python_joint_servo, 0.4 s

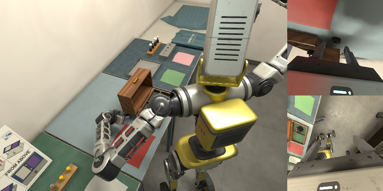R joints -9 136 37 91 -42 106 -152, 351 -306 468, 0 0 -100, -1 -100 0, 110. L joints 120 126 -141 117 -78 46 -60, 300 377 45, 52 -48 -71, 67 74 -1, 60. Torso joints 464. Base. Camera -366 358 910, 67 -12 -73, -25 -97 -6
right.servo_j([-0.162, 2.378, 0.642, 1.587, -0.732, 1.844, -2.657])
right.gripper.move(0.110)
left.servo_j([2.089, 2.198, -2.462, 2.044, -1.364, 0.802, -1.050])
left.gripper.move(0.060)
torso.move(0.464)
base.move(0.000, 0.000, 0.000)

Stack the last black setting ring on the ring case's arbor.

left.servo_j([2.104, 2.182, -2.509, 2.029, -1.379, 0.767, -1.054])
left.gripper.move(0.053)
base.move(0.000, 0.000, 0.001)
